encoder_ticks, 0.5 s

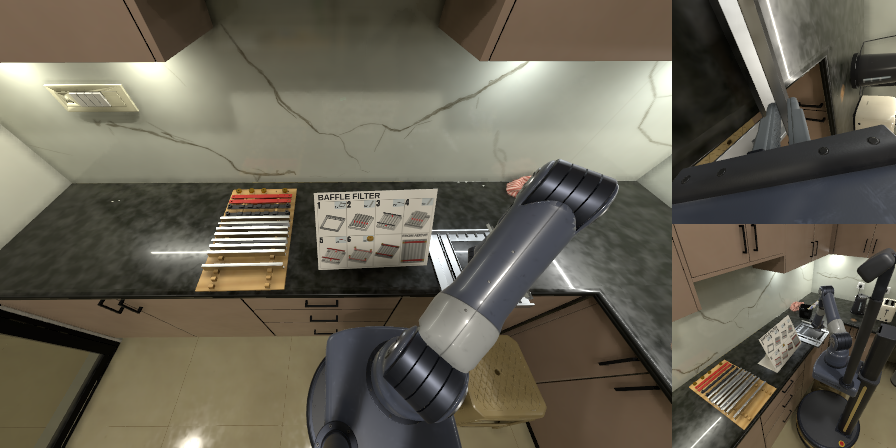R joints 44 60 99 -120 42 67, 347 -458 79, 1 -82 -57, 1 -57 82, 11. Torso joints 575. Base. Head 0 52. Camera 16 152 787, 62 0 -78, 0 -100 0
2550,2729,3170,688,2524,2813,11,575,0,0,2048,2048,2634

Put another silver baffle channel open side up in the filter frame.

2546,2805,3137,657,2542,2862,0,575,0,0,2048,2048,2633
